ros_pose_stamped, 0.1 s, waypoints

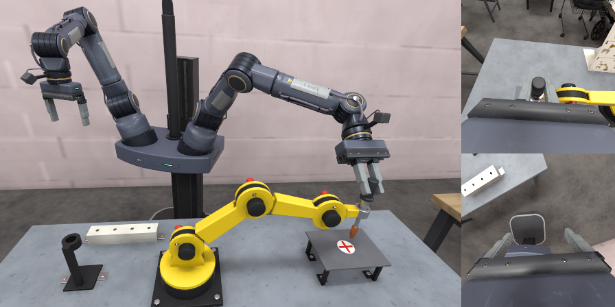R 381 -171 309, 0 0 -100, 0 -100 0, 110. L 468 735 280, 72 26 -65, 34 -94 0, 23. Base. Camera 1002 503 593, -87 -18 -45, -23 97 5
right_pose: {position: {x: 0.3810, y: -0.1713, z: 0.3094}, orientation: {x: 1.000, y: 0.000, z: -0.001, w: 0.001}}
right_gripper: {position: 0.1100}
left_pose: {position: {x: 0.4679, y: 0.7353, z: 0.2796}, orientation: {x: -0.894, y: -0.158, z: -0.413, w: 0.072}}
left_gripper: {position: 0.0229}
base: {forward: 0.0000, left: 0.0000, turn_left: 0.000}

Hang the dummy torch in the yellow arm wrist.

right_pose: {position: {x: 0.3811, y: -0.1708, z: 0.3094}, orientation: {x: 1.000, y: 0.000, z: 0.000, w: 0.000}}
left_pose: {position: {x: 0.4663, y: 0.7348, z: 0.2600}, orientation: {x: -0.892, y: -0.155, z: -0.419, w: 0.071}}
left_gripper: {position: 0.0015}
base: {forward: 0.0000, left: 0.0001, turn_left: 0.001}
